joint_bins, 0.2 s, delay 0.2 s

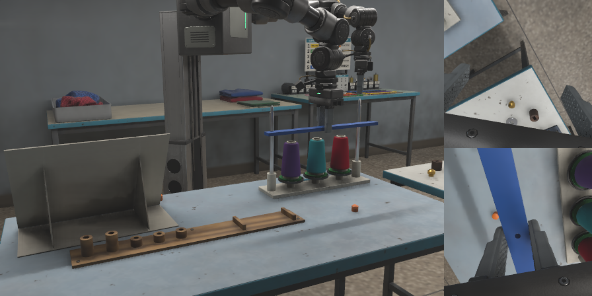R joints 86 38 -109 100 -69 -7 108, 498 -287 253, 0 1 -100, -69 73 0, 26. L joints 91 31 -102 84 -78 2 144, 573 263 323, 0 0 -100, 0 100 0, 110. Torso joints 934. Camera 649 -1589 485, -34 91 -22, 94 35 -2

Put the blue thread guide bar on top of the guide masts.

142 111 118 132 132 138 148 1 126 128 129 127 129 127 127 255 131
